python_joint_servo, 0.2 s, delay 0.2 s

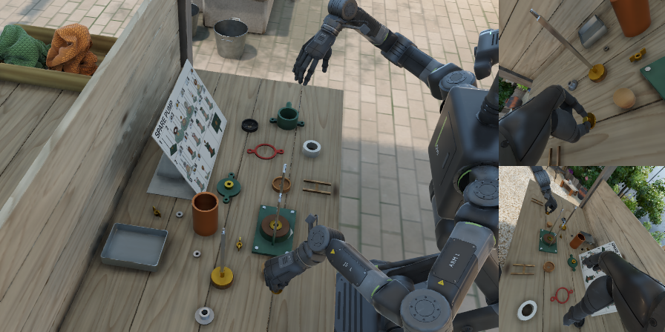R joints 64 64 -29 101 102 -88 -24, 445 -305 1103, 5 7 -100, 53 84 9, 96, tips 15 -12 123, 21 106 124, 4 106 125, -13 107 122, -28 104 102. L joints 71 64 -90 114 35 -67 74, 470 321 839, -2 10 -99, -98 -21 0, 2, tips 15 -33 124, 17 -56 126, 6 -45 63, -10 -42 57, -22 -41 51. Torso joints 293. Base. Camera 499 1033 2000, 7 -70 -71, -99 -16 6
right.servo_j([1.111, 1.111, -0.508, 1.756, 1.780, -1.537, -0.419])
right.gripper.move(0.096)
right.move_thumb(0.015, -0.012, 0.123)
right.move_index(0.021, 0.106, 0.124)
right.move_middle(0.004, 0.106, 0.125)
right.move_ring(-0.013, 0.107, 0.122)
right.move_little(-0.028, 0.104, 0.102)
left.servo_j([1.238, 1.125, -1.576, 1.983, 0.604, -1.175, 1.288])
left.gripper.move(0.002)
left.move_thumb(0.015, -0.033, 0.124)
left.move_index(0.017, -0.056, 0.126)
left.move_middle(0.006, -0.045, 0.063)
left.move_ring(-0.010, -0.042, 0.057)
left.move_little(-0.022, -0.041, 0.051)
torso.move(0.293)
base.move(0.000, 0.000, 0.000)

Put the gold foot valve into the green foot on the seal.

right.servo_j([1.108, 1.111, -0.508, 1.756, 1.779, -1.535, -0.421])
left.servo_j([1.259, 1.059, -1.597, 2.123, 0.577, -1.272, 1.323])
left.gripper.move(0.000)
left.move_thumb(0.018, -0.047, 0.119)
left.move_index(0.019, -0.040, 0.120)
left.move_ring(-0.011, -0.042, 0.057)
left.move_little(-0.021, -0.041, 0.052)
